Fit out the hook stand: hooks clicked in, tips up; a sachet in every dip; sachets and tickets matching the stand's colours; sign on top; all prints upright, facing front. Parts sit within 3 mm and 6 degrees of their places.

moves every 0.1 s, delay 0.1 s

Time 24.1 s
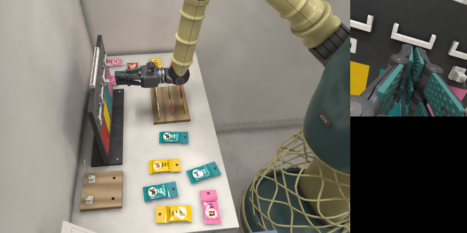C549 R447684462400500490490500600003e533567470

hold
hold
R502500499
hold
hold
R500499500
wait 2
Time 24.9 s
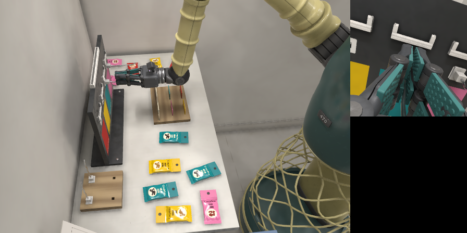C549 R447684462400500490490500600003e533567470

hold
R501500499500500500524
hold
hold
R500499500
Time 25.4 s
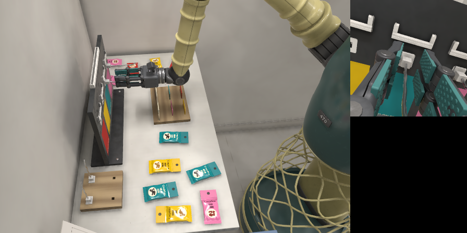C549 R447684462400500490490500600030e533567470

R506499501
R522500502
R540500502
R554499503500499500500
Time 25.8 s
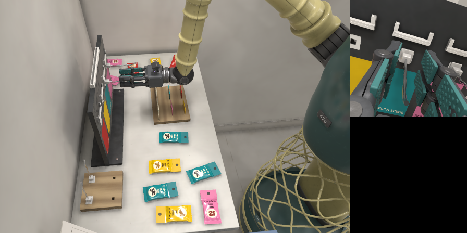C549 R460684463400500490490500600030e534565471

R553493496497497495500e516479495
R531481477491494485500e539455469
R511471461487492476500e560440451
R501467455486491473500e568441455
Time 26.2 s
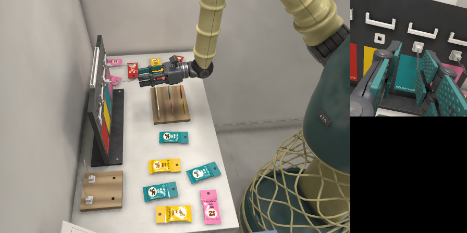C549 R471675451405523479483519597030e550548460

R497467458487491473500e565450490
R494470463487492474500e555461534
R493471463487492474500
R493471461488494474500
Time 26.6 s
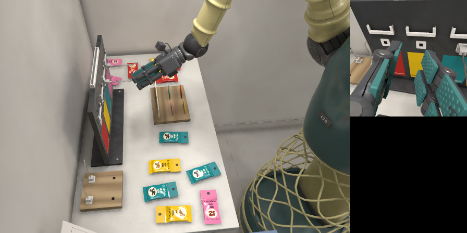C549 R469662434423550462485544589030e573532469

R491471459488497475500e513501574
R486473457489501474500e497513566
R480475455490506473500
R476477455492513473500
